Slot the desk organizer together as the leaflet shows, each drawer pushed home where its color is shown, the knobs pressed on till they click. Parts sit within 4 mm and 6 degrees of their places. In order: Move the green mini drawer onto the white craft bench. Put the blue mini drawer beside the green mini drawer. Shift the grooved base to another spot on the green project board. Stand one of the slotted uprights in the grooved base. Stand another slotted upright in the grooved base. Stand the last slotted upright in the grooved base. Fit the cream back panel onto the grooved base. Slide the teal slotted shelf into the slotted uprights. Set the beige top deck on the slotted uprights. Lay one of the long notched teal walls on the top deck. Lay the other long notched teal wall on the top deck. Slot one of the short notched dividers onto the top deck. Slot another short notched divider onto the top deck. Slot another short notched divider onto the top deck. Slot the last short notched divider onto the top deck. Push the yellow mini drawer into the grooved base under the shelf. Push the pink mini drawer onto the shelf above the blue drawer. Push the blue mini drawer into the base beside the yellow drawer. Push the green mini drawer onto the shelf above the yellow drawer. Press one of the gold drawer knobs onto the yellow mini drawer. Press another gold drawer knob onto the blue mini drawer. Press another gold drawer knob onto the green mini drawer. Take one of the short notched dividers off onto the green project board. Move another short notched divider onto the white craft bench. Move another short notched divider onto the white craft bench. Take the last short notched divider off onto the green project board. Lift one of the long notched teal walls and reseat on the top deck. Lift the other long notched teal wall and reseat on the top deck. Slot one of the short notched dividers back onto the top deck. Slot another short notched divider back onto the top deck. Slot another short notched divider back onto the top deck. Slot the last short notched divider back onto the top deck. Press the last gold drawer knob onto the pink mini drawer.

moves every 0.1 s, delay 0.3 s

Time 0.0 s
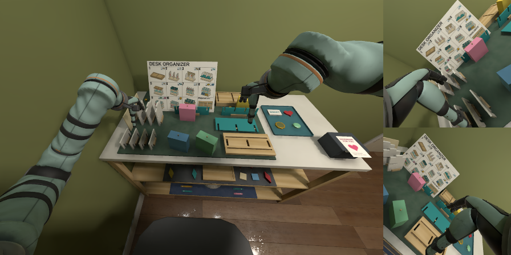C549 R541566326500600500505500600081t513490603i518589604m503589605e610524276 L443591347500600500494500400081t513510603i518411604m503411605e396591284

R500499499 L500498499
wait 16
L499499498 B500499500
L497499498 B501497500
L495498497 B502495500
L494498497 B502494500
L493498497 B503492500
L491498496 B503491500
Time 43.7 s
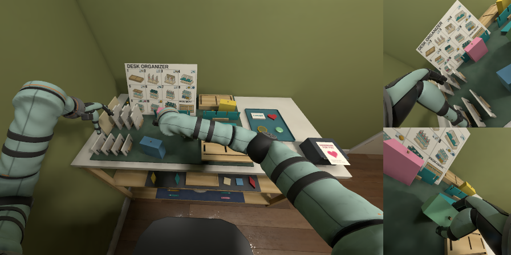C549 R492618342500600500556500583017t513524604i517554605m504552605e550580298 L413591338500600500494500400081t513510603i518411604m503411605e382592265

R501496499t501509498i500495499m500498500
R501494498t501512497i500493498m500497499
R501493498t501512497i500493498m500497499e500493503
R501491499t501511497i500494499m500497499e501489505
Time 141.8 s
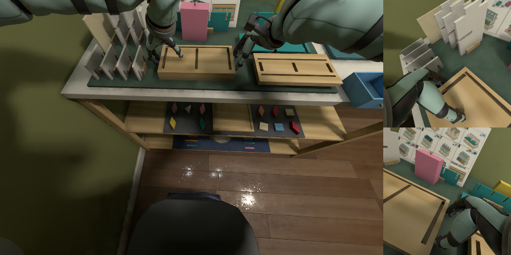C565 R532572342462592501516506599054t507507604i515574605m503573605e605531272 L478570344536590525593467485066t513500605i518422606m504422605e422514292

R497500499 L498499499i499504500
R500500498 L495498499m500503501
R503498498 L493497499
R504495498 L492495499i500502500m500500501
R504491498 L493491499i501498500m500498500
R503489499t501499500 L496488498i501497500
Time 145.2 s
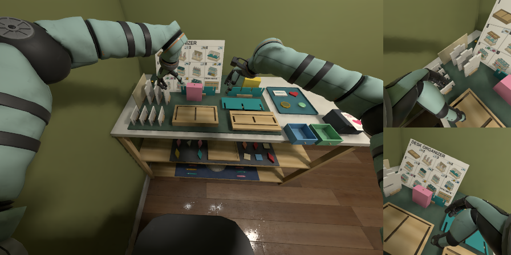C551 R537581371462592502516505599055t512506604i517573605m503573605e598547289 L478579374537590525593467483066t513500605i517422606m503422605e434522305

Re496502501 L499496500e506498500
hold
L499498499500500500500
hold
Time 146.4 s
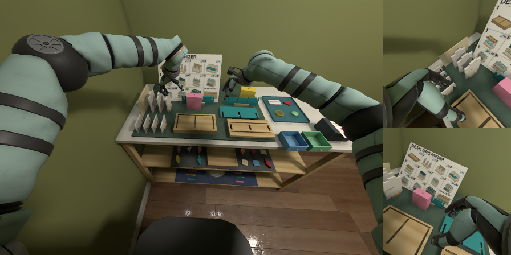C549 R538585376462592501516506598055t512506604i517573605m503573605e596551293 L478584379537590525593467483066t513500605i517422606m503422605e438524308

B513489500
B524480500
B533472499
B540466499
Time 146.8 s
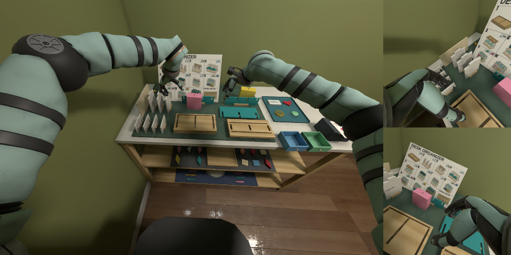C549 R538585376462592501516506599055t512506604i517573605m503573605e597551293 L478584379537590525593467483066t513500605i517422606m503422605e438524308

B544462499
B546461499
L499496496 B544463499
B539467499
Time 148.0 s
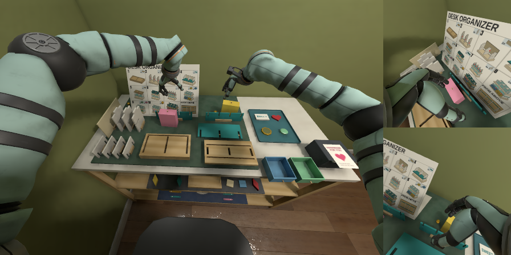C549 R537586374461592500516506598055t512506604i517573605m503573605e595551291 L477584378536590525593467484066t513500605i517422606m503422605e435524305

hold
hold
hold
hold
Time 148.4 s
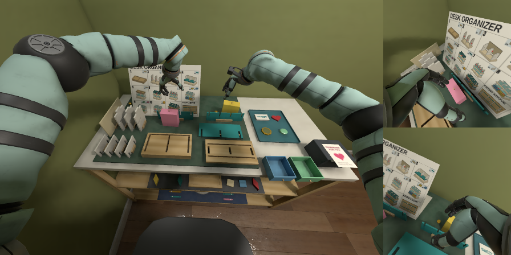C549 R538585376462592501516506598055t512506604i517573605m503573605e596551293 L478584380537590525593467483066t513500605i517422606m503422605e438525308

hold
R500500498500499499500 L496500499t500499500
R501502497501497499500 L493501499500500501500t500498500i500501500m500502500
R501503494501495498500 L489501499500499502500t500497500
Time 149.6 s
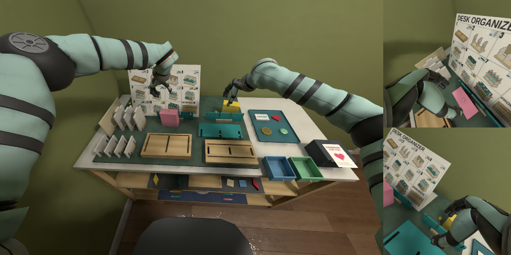C549 R539590370470595498498501600055t512506604i517573605m503573605e601554289 L466587379529592526595474485054t513493605i517426606m503426605e431523307

R504509485502487494500 L471505498500498506500t500498500m500501500
R503510485502487494500 L471505497500498505500t501489498i500506499m500503499
R503510485502487494500 L472505497500498505500t500497500i500504500m500505500
R504510485502486494500 L472504498500498506500i500505499
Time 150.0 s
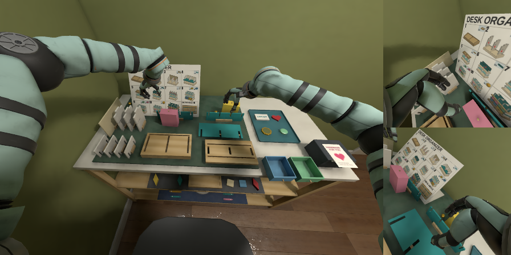C549 R542595363480598497476498597055t512506604i517573605m503573605e605556285 L452590380519595526598484487045t513488605i518430606m503431605e426523306

R504509486502486494500 L472504499499499506500t500498500m500501500
R504510486502487494500 L474505498499499505500t500499500i500502500m500501500
R503511485502487495500 L477506498500499505500t500498500i500501500
R502512484502487497500 L482508499500499504500t501490498i500507499m500505499
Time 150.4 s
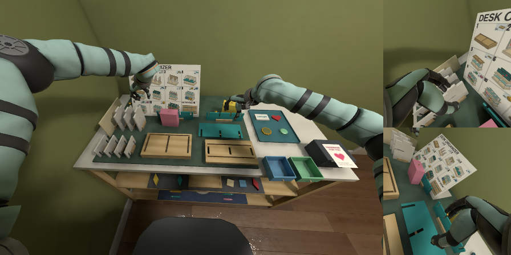C549 R544601357490600498456498590055t512506604i517573605m503573605e608558282 L440592379510596526599492490035t513483604i518435605m503435605e422524305

R501512484501487498500 L486509499500499503500t500498500i500504500m500504500
R500514485500487498500 L490511499i500503501m500504501
R500515486500487499500 L493512500t500499500i500501500m500500501
R499514486500488500500 L495512499t499501500i500501500m500501500
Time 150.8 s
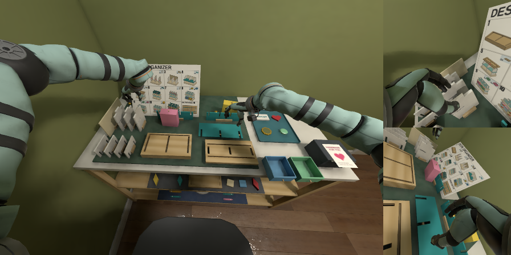C549 R545606351498600500439499579055t512506604i517573605m503573605e611561279 L429596380503597525600499492029t513480604i518438605m503437605e419525305

R500512487500489500500 L496511499t500499500i500502500
R500510489500490500500 L497509499t500494499i500505499m500504499
R499508491500492500500 L498508498t500501500i500499500m500501500
R499505493500494500500 L499505498t500496500i500502500m500502500
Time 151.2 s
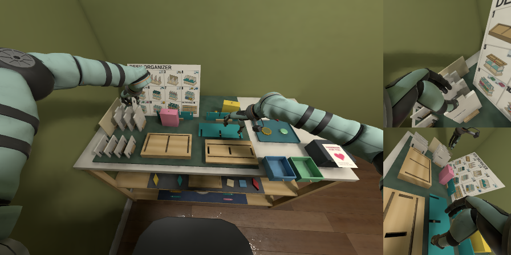C549 R545613345499600500425499566055t512506604i517573605m503573605e613564276 L426602380502597525600500492024t513477604i518442605m503440605e418529306

R500503495500496500500 L499503499t499503501i500499501
Lt500499500i500501500
Lt500503500i500499500
Lt500502500
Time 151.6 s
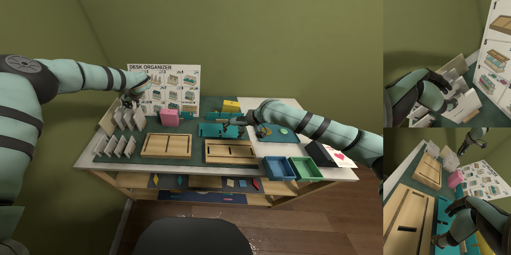C549 R545617341500600501417499556055t512506604i517573605m503573605e613567275 L425606380502597525600500492021t513476604i518443605m503442605e418531306

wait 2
L499499499
L499501499
L500504499
L500506499
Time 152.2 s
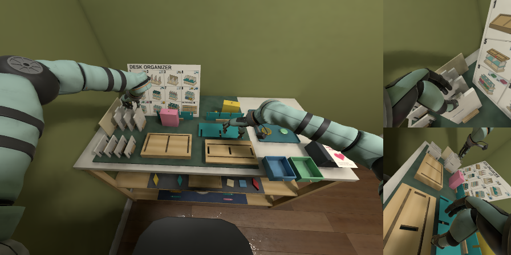C549 R545618341499600500416499554055t512506604i517573605m503573605e613567274 L425606380502597526600500492022t513478604i518443605m503443605e418532307

L500507499
L500508499
L499510499
L499511498
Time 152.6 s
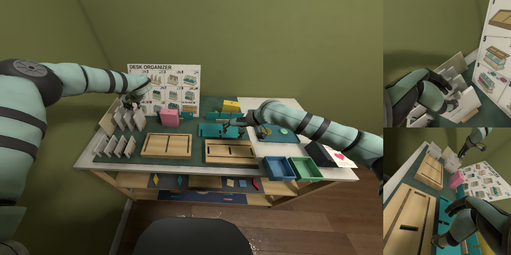C549 R545618341499600500416499555055t512506604i517573605m503573605e613567274 L425609380502597525600500492022t513478604i518443605m503443605e418533307

L499509498501500500500
L499506499
L500504499
L500502499
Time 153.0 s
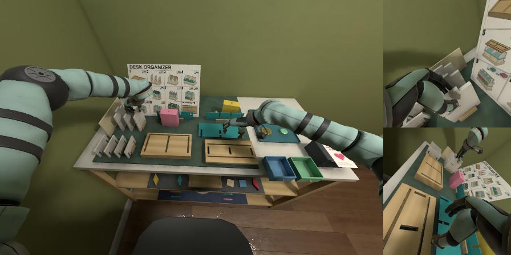C549 R545618341499600500416499555055t512506604i517573605m503573605e613567274 L425614380502597526600500492022t513478604i518443605m503443605e419536308

L500500499
hold
hold
Lt500498500i500502500m500502500
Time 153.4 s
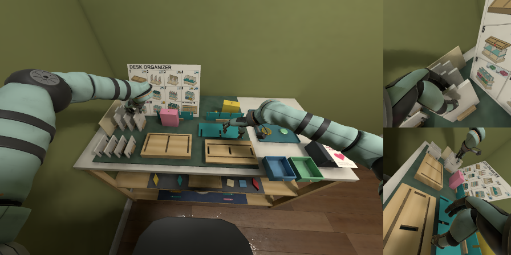C549 R545618341499600500416499555055t512506604i517573605m503573605e613567274 L425616380502597526600500492022t513478604i518443605m503443605e419538308

Lt500496500i500504500m500504500
Li500504500m500504500
Lt500497500i500504500m500504500
Lt500497500i500504500m500504500
Li500504500m500504500
Lt500497500i500505500m500505500
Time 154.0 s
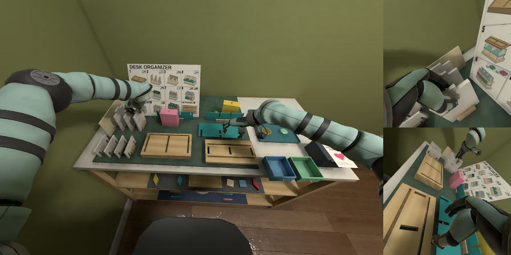C549 R545618341499600500416499555055t512506604i517573605m503573605e613567274 L425616380502597526600500492016t513475604i518446605m503446605e419538308

Lt500497500i500505500m500505500
Lt500497500i500505500m500505500
Lt500501500i500505500m500499500
Lt500494498i500504498m500502499
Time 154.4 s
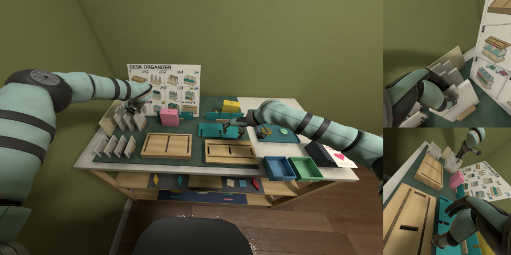C549 R545618341499600500416499555055t512506604i517573605m503573605e613567274 L425616380502597526600500492008t513472604i518451605m503451605e419538308

R499499499 Lt502482493i499510495m501505497
Lt503472487i498516491m501509495
Lt504471486i498517491m501509495
Li498518490m500510495
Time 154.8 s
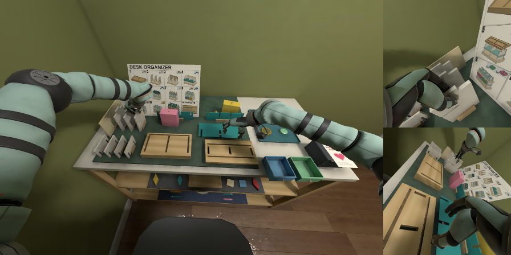C549 R545618341499600500416499555055t512506604i517573605m503573605e613567274 L425616380502596526600500492006t513472604i518455606m503453605e419538308

Li497518491
hold
hold
L499497498
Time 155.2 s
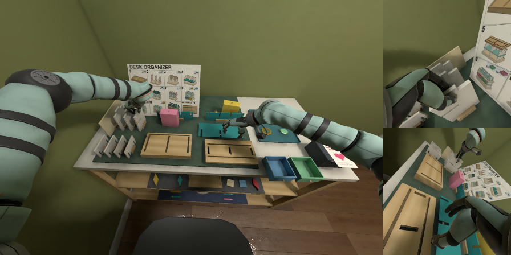C549 R545618341499600500416499555055t512506604i517573605m503573605e613567274 L425616380502597526600500492002t513469604i518455605m504454605e419538308

L499495498
L500492498
L500488498
L502484496
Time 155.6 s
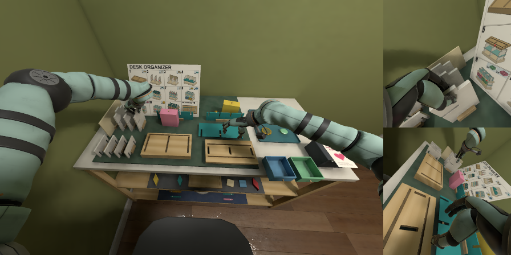C549 R545618341499600500416499555055t512506604i517573605m503573605e613567274 L425616380502596526600500492002t513469604i518455605m503454605e419538308

L504481494
L507481491
L510481487
L513483480
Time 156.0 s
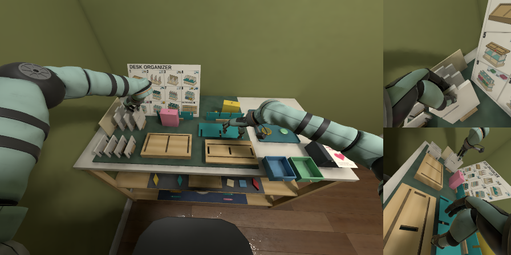C549 R545618341499600500416499555055t512506604i517573605m503573605e613567274 L426611379502596526600500492002t513469604i518455605m503454605e419535307

L514486473
L515489468499499500500
L515491464
L515496462
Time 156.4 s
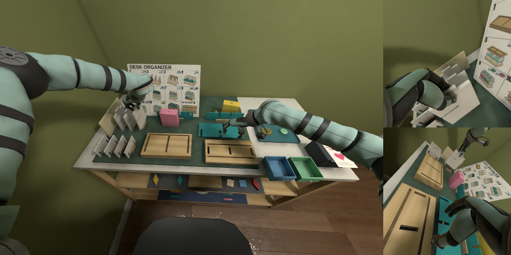C549 R545618341499600500416499555055t512506604i517573605m503573605e613567274 L430603373502596527600500492002t513469604i518455605m503454605e417527305

L514500463
L512502467
L509503472
L506506477
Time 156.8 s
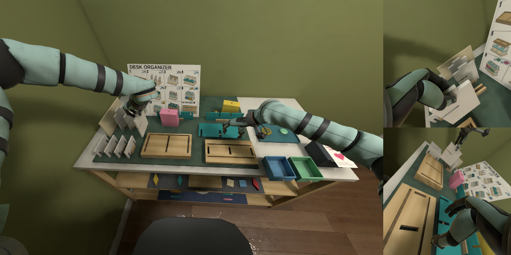C549 R545618341499600500416499555055t512506604i517573605m503573605e613567275 L437601357502596526600500493002t513469604i518455605m503454605e415520302

L504507482500499500500
L502506487
L501505491
L500504494
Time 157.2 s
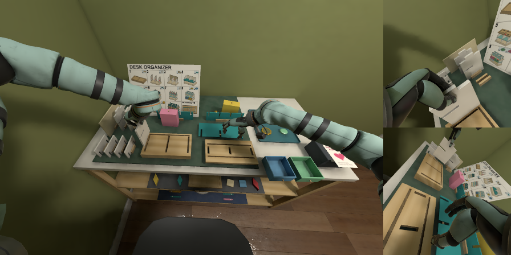C549 R545618341499600500416499555055t512506604i517573605m503573605e613567275 L440604346501596526600500493002t513469604i518455605m503454605e414518301

L499502496
hold
L500498498
hold
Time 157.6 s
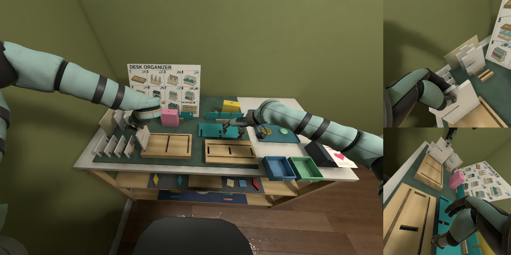C549 R545618341499600500416499555055t512506604i517573605m503573605e613567275 L441606343501596526600501494002t513469604i518455605m503454605e415519301

hold
L499500499
L499501498501500501500
L499501498501501502500
L500501499501501502500
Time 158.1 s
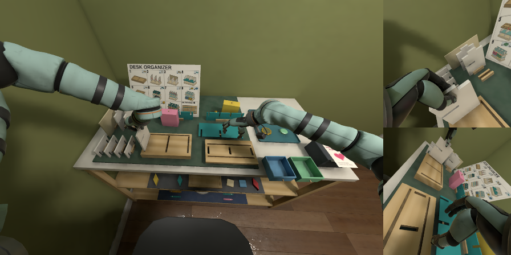C549 R545618341499600500416499555055t512506604i517573605m503573605e613567275 L441606343501596526600500493002t513469604i518455605m503454605e414519301

hold
hold
hold
L499498499501500500500
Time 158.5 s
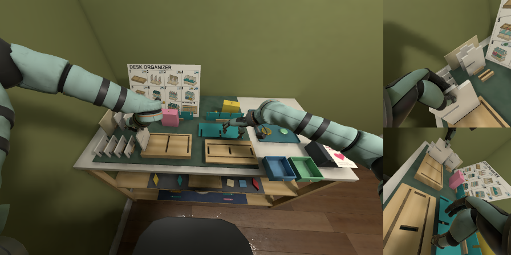C549 R545618341499600500416499555055t512506604i517573605m503573605e613567275 L441607342499596527600503492002t513469604i518455605m503454605e416519302

L500499499
L500500499
L500501499
L499501499
L499502499
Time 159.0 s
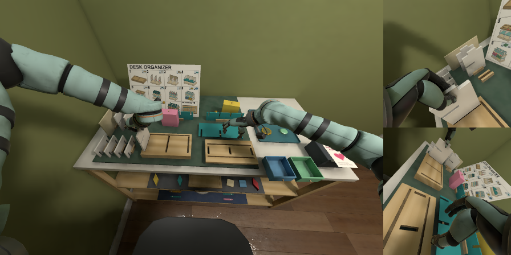C549 R545618341499600500416499555055t512506604i517573605m503573605e613567275 L441608342499596528600503493002t513469604i518455605m503454605e416519302

L500502499
L500502499
L500502499
L500502499
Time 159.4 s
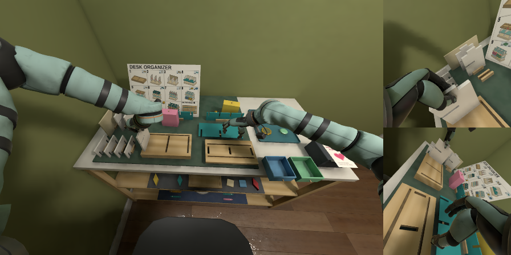C549 R545618341499600500416499555055t512506604i517573605m503573605e613567275 L441609343499596528600503493002t513469604i518455605m503454605e416520303

L499502499501500500500
L499502499
L499502499
L499501499
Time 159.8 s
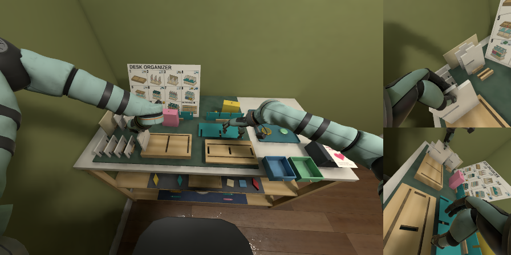C549 R545618341499600500416499555055t512506604i517573605m503573605e613567275 L441610343499596528600503493002t513469604i518455605m503454605e417521303

L499500499
hold
hold
hold
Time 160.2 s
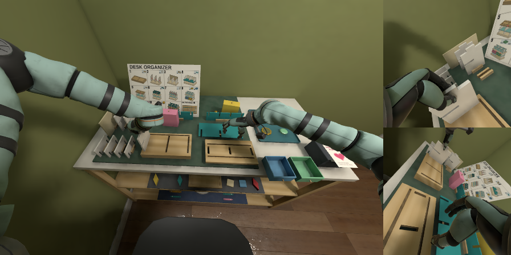C549 R545618341499600500416499555055t512506604i517573605m503573605e613567275 L441612343499596529600503493002t513469604i518455605m503454605e417522304

L500501499
hold
L499502499
hold
L499503499
hold
L499499499
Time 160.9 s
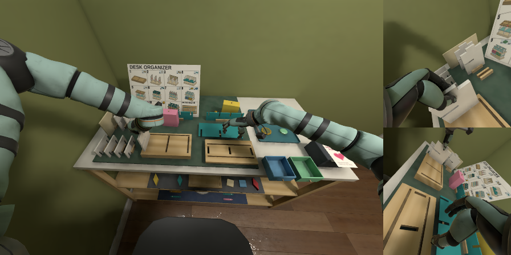C549 R545618341499600500416499555055t512506604i517573605m503573605e613567275 L441612343499596529600503493002t513469604i518455605m503454605e417523304

hold
hold
hold
hold
hold
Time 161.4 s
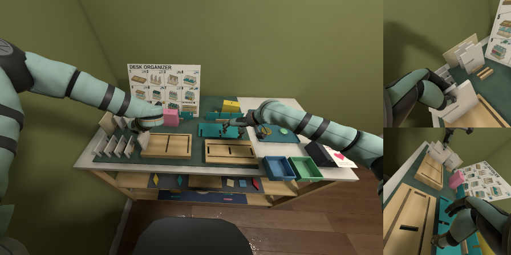C549 R545618341499600500416499555055t512506604i517573605m503573605e613567275 L441612343499596529600503493002t513469604i518455605m503454605e417522304

Lt502477489i498516492m501508496
Lt501490496i499507497m500503498
L499499499t500501500i500499500m500499500
Lt500501500
Lt500501500i500498500m500498500
Lt500501500i500498500m500498500
Lt500504500i500495500m500495500
Lt500508500i500491500m500492500
Lt500506500
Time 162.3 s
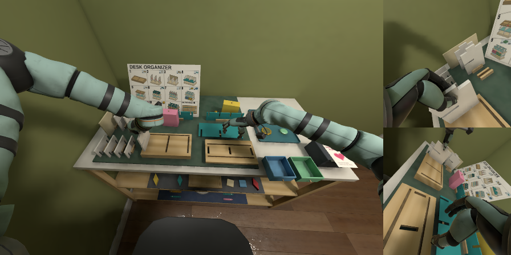C549 R545618341499600500416499555055t512506604i517573605m503573605e613567275 L441612343499596529600503493006t513472604i518453605m503453605e417522304

Lt500503500
hold
Li499500500
hold
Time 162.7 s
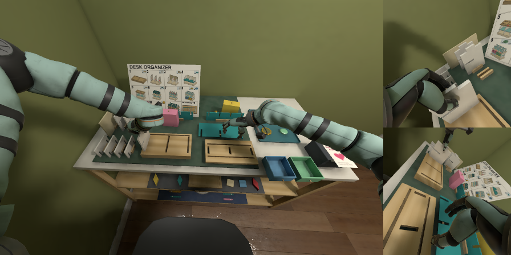C549 R545618341499600500416499555055t512506604i517573605m503573605e613567275 L441612343499596529600503493020t513478604i518445605m503445605e417522304

hold
L500496499
L500494500
L500491500
L499487500
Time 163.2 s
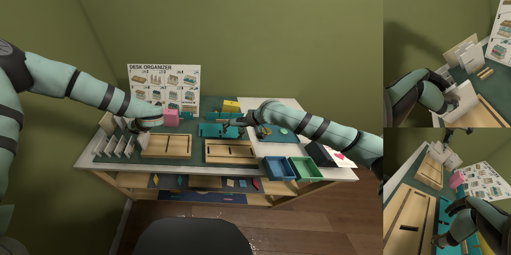C549 R545618341499600500416499555055t512506604i517573605m503573605e613567275 L441612343499596529600503493022t513478604i517443605m503444605e417522304

L497484501
L494482504
L488482510
L483484516
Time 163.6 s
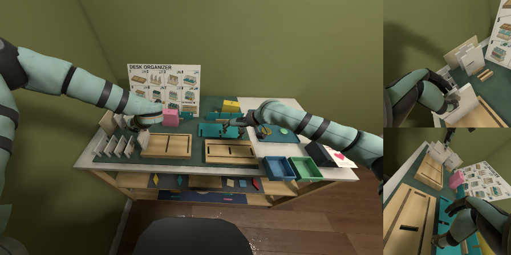C549 R545618341499600500416499555055t512506604i517573605m503573605e613567275 L441608343499596529600503493022t513478604i517444605m503444605e416520302

L479488523
L475493528
L473497531499500500500
L472499533
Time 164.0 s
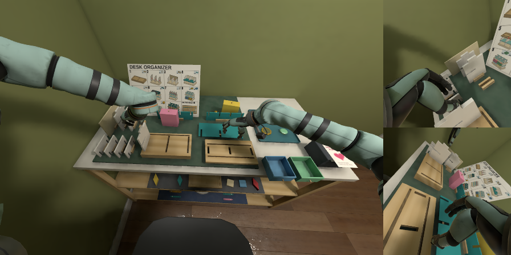C549 R545618341499600500416499555055t512506604i517573605m503573605e613567275 L436601348499596529600503493022t513478604i517444605m503444605e413516300

L472502534500500499500
L474504533500500499500
L476505531
L479507527500500499500
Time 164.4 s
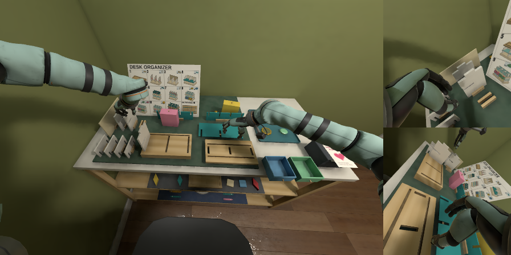C549 R545618341499600500416499555055t512506604i517573605m503573605e613567275 L425600362499596527600503493022t513478604i517444605m503444605e410519300

L483509521
L488511516500501500500
L493514509
L498515503
